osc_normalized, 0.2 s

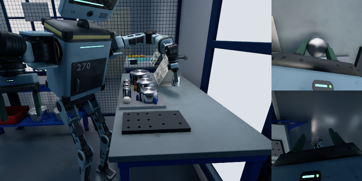R 374 -470 189, 15 -10 -98, -57 -82 -1, 80. L 526 398 120, 20 9 -98, 42 -91 0, 55. Base. Camera 890 -582 406, -56 76 -34, 81 59 -1

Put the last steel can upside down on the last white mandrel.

[0.000, 0.000, 0.000, 0.000, 0.000, 0.000, -0.45, -0.131, -0.243, 0.079, 0.003, 0.006, -0.108, 0.14, 0.000, 0.000, 0.000]
